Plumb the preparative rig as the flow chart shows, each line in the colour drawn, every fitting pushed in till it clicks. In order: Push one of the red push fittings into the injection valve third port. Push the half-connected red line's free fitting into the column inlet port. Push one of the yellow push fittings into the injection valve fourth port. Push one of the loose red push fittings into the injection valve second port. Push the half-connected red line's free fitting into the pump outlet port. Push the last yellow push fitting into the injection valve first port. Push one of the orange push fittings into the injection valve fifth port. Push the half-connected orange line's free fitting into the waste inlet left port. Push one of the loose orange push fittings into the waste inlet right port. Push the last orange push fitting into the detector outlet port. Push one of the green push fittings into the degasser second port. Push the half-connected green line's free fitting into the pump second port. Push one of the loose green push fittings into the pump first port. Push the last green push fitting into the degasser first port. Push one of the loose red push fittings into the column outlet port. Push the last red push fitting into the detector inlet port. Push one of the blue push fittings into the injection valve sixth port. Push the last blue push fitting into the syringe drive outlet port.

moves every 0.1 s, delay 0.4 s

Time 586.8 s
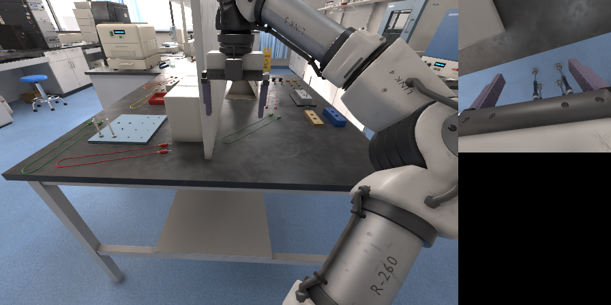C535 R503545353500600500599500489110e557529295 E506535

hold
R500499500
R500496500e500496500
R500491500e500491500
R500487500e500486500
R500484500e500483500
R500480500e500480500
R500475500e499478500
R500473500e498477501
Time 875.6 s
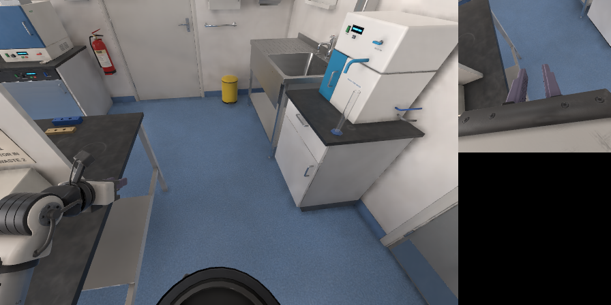C544 R420608333502564577600500497026e425615210 E492544

B528500500
B536500500
B542500500
B549500500
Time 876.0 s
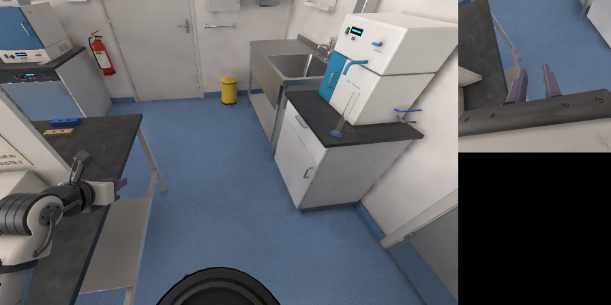C544 R420608333502564577600500497026e424615211 E492544

B554500500
B560500500
B564500501
B568500501
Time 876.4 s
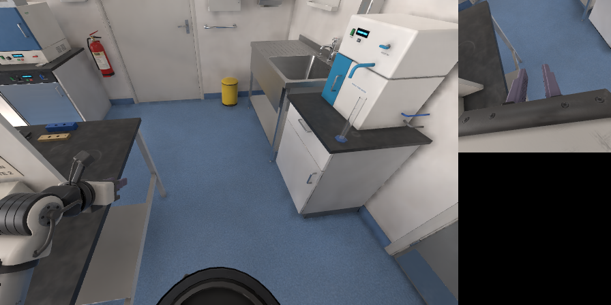C544 R420608333502564577600500497026e424615212 E492544

B571500500
B574501500
B576501500
B576501500
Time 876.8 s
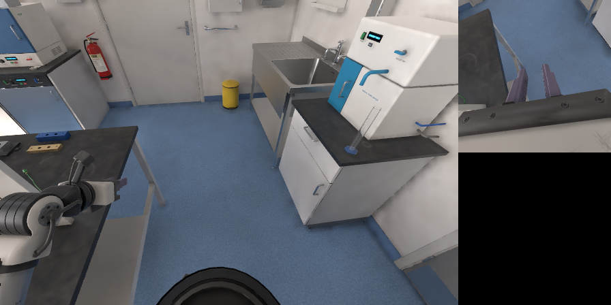C544 R420608333502564577600500497026e424615213 E492544

B576500500
B576500500
B574500500
B572500500
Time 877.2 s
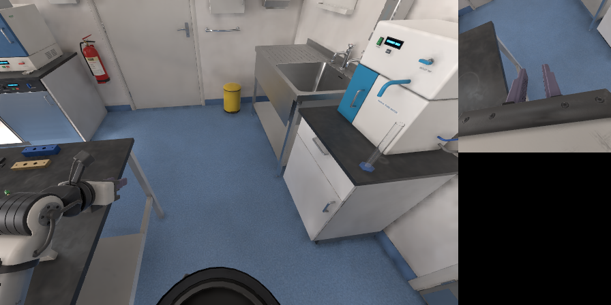C544 R420608333502564577600500497026e424615213 E492544

B568500500
B565500500
B560501500
B555501501
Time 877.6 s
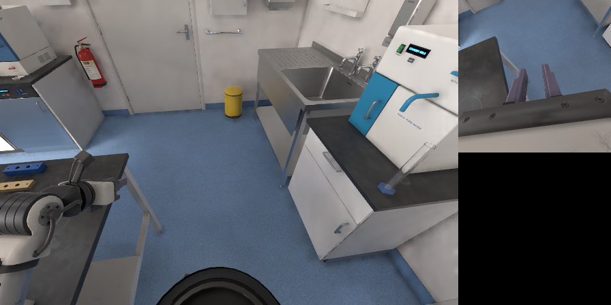C544 R420608333502564577600500497026e424615213 E492544

B549500501
B542500500
B536500500
B528500500
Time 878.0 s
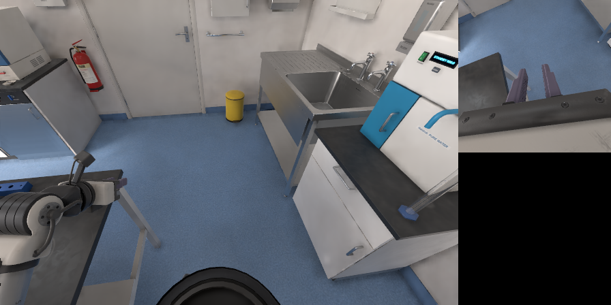C544 R420608333502564577600500497026e424615212 E492544

B521500500
B513500500
hold
B503498503
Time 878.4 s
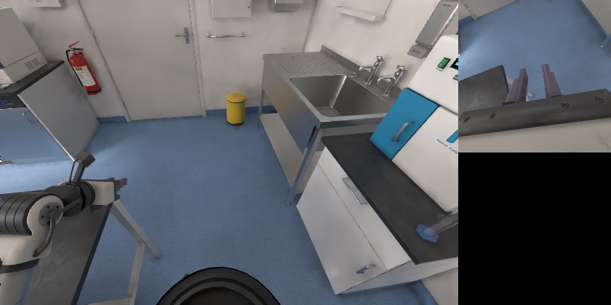C544 R420608333502564577600500497026e424615210 E492544

B505495509
B509492516
B513488523
B517485530
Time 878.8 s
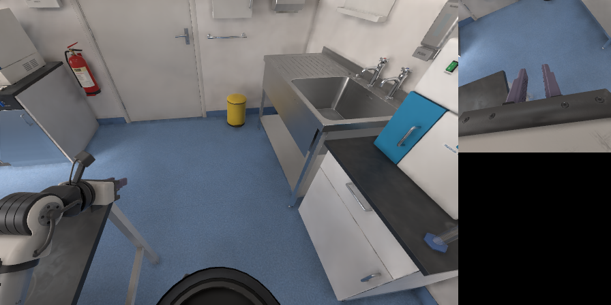C544 R420608333502564577600500497026e425615209 E492544

B520481537
B524478543
B527475548
B531473554
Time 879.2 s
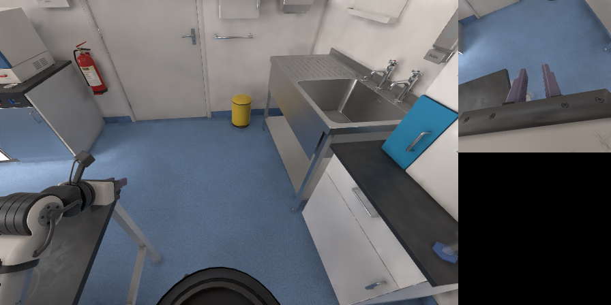C544 R420608333503564577600500497026e425615210 E492544

B534470559
B537468565
B539466569
B541464573
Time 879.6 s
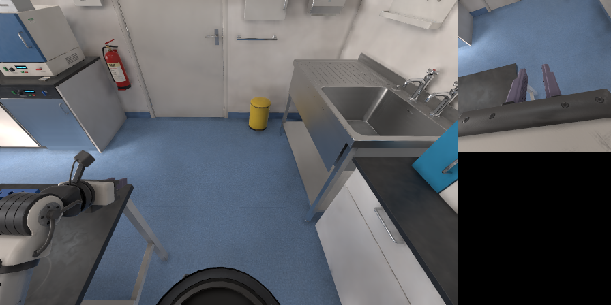C544 R420608333503564577600500497026e425615210 E492544

B543463577
B546461580
B547460583
B549459584
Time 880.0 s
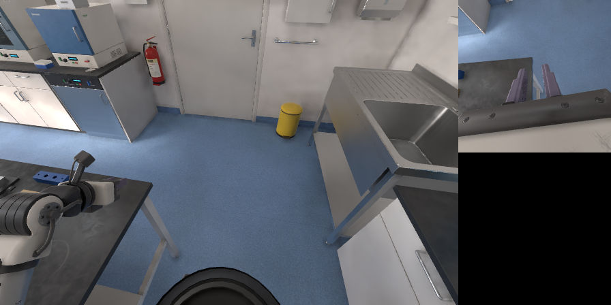C544 R420608333503564577600500497026e426615210 E492544

B549459586
B550458587
B550458588
B550457587
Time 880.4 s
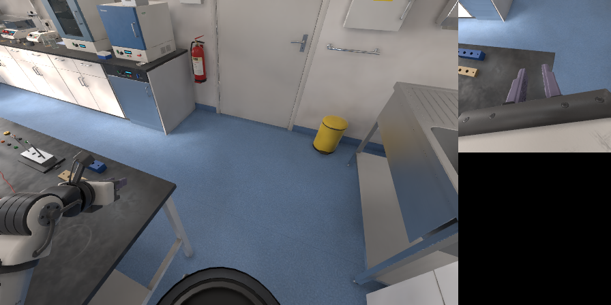C544 R420608333503564577600500497026e426615210 E492544

B550458587
B549459585
B548460584
B546460581
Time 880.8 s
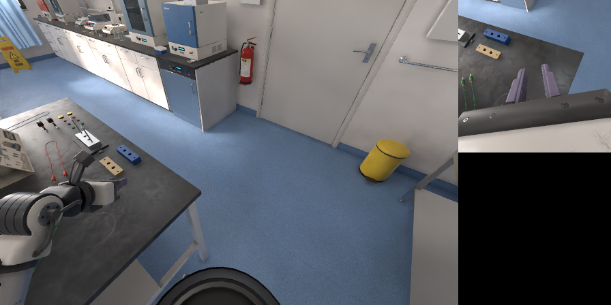C544 R420608333503564577600500497026e426615210 E492544

B544461578
B542463575
B540466571
B538468567
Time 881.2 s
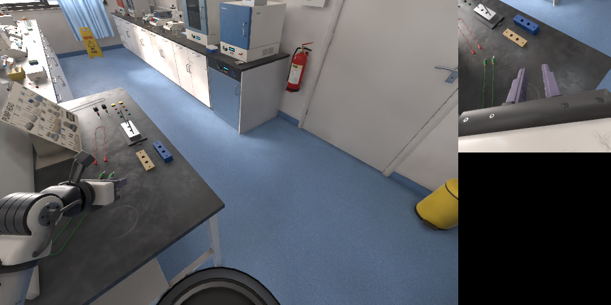C544 R420608333503564577600500497026e426615210 E492544

B535469562
B532471557
B529474551
B525477545
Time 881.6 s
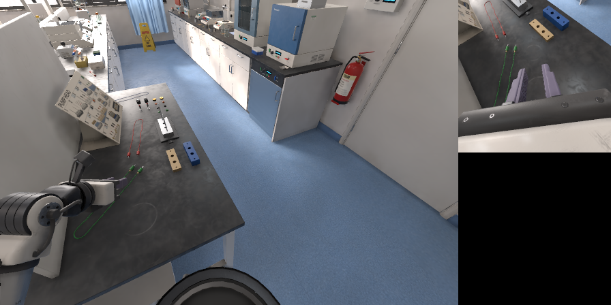C544 R420608333503564577600500497026e425615209 E492544

B521480539
B518483533
B514487526
B511490519
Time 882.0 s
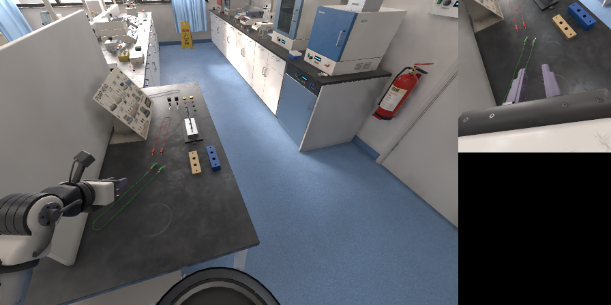C544 R420608333503564577600500497026e425615209 E492544

B507494512
B503497506
hold
hold
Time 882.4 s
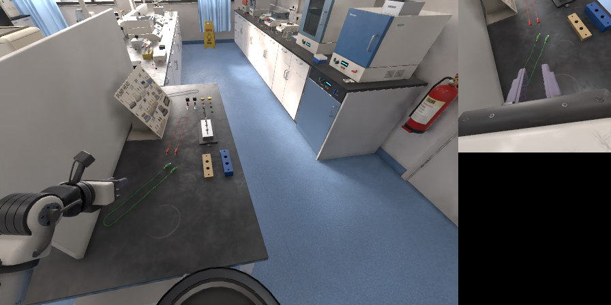C544 R420608333503564577600500497026e425615209 E492544

hold
hold
R503505508499502500500
R505511518497505500500
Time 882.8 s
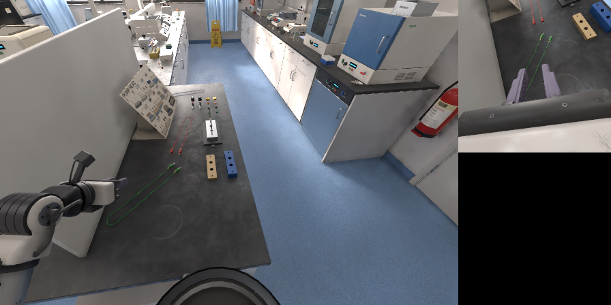C544 R420608333502564577600500497026e424615209 E492544

R509519528495508501500
R511524535494510501500
R513528540493512501500e483492540
R513529543492512502500
